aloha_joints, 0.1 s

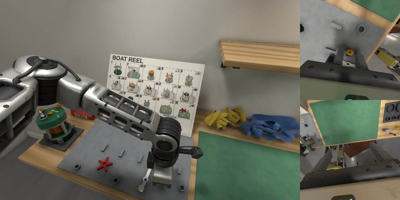R joints 131 64 -98 100 -66 116 -140, 370 -330 362, 0 0 -100, 0 -100 0, 110. L joints 90 18 -114 108 82 -67 4, 355 34 14, 0 0 -100, -100 -6 0, 30. Torso joints 416. Base. Head 13 36. Camera 125 20 480, 79 18 -58, 23 -97 0
[1.573, 0.321, -1.989, 1.881, 1.436, -1.173, 0.073, 0.27, 2.293, 1.121, -1.705, 1.747, -1.149, 2.017, -2.440, 1.00, 0.416, 0.000, 0.000, 0.000, 0.229, 0.621]

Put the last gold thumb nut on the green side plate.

[1.573, 0.321, -1.988, 1.881, 1.436, -1.173, 0.073, 0.00, 2.293, 1.121, -1.705, 1.747, -1.149, 2.017, -2.440, 1.00, 0.416, 0.000, 0.000, 0.000, 0.228, 0.621]
